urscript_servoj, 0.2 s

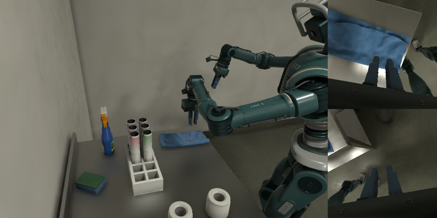R joints 71 40 -62 104 72 -94 27, 502 -148 182, 23 14 -96, 51 -86 0, 18. L joints 69 34 -71 91 73 -98 9, 494 156 96, 0 1 -100, -71 -71 0, 15. Torso joints 486. Camera 131 1067 668, 45 -77 -46, -86 -50 0
servoj([1.2469, 0.6932, -1.0822, 1.8174, 1.2605, -1.6444, 0.4692]) # right
rq_move(214) # right
servoj([1.2102, 0.5864, -1.2414, 1.5966, 1.2732, -1.7039, 0.1543]) # left
rq_move(221) # left
set_torso([0.486])

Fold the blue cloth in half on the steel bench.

servoj([1.2105, 0.5858, -1.2409, 1.5927, 1.2713, -1.7024, 0.1553]) # left
